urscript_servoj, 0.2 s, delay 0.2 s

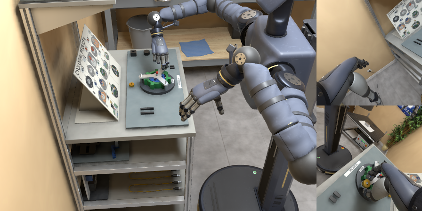R joints 70 73 -76 95 121 -80 -85, 438 -343 86, 0 0 -100, -20 98 0, 31, tips 14 24 124, 23 70 126, 6 70 125, -10 41 66, -21 39 60. L joints 111 85 -62 139 98 -99 54, 340 301 335, 0 0 -100, -100 0 0, 96, tips 15 12 123, 21 -106 124, 4 -106 125, -13 -107 122, -28 -104 102. Torso joints 695. Base. Camera 481 1111 1053, -1 -76 -65, -100 3 -2
servoj([1.2136, 1.2773, -1.3238, 1.6536, 2.1090, -1.3989, -1.4865]) # right
rq_move(174) # right
set_thumb([0.014, 0.024, 0.124]) # right
set_index([0.023, 0.070, 0.126]) # right
set_middle([0.006, 0.070, 0.125]) # right
set_ring([-0.010, 0.041, 0.066]) # right
set_little([-0.021, 0.039, 0.060]) # right
servoj([1.9439, 1.4791, -1.0851, 2.4187, 1.7169, -1.7306, 0.9454]) # left
rq_move(0) # left
set_thumb([0.015, 0.012, 0.123]) # left
set_index([0.021, -0.106, 0.124]) # left
set_middle([0.004, -0.106, 0.125]) # left
set_ring([-0.013, -0.107, 0.122]) # left
set_little([-0.028, -0.104, 0.102]) # left
set_torso([0.695])
set_base([0.000, 0.000, 0.0000])

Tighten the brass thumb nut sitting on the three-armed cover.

servoj([1.2086, 1.2886, -1.3240, 1.6613, 2.1110, -1.3970, -1.4913]) # right
rq_move(175) # right
set_thumb([0.015, 0.024, 0.124]) # right
set_ring([-0.010, 0.041, 0.065]) # right
set_little([-0.021, 0.039, 0.059]) # right
servoj([1.9451, 1.4787, -1.0838, 2.4201, 1.7184, -1.7320, 0.9472]) # left
set_base([0.000, 0.000, -0.0001])
